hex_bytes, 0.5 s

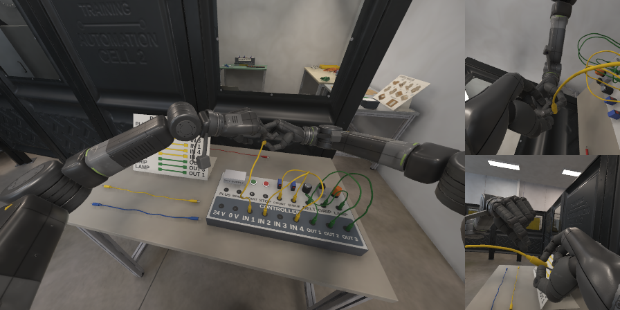R 99 285 437, -83 50 -24, -55 -70 45, 1, tips 18 34 106, 19 55 108, 7 45 63, -10 43 56, -22 42 51. L 72 250 407, 45 71 53, -87 49 9, 12, tips 15 -27 124, 15 -66 125, 6 -43 74, -10 -40 66, -21 -39 60. Base. Head 0 34. Camera 1383, 0 61 79, 100 0 0

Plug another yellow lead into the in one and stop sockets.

7D57A38A88B087E906FFF8008008008008008008008008008008008008008008008127F78128117FD7FCDF9800800800800800800800800800800800800800800800800800800800800
